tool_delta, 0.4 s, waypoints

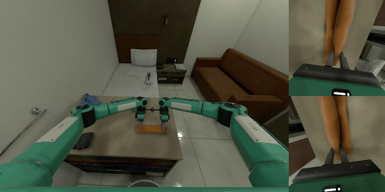R 144 694 390, -2 85 -52, 3 52 85, 20. L -28 694 397, -3 85 -52, -4 -52 -85, 20. Base. Head 0 42. Camera 1521, 0 67 74, 100 0 0

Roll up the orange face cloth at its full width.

R500503498469500500517 L500497498530499500514 B501500500 E501500
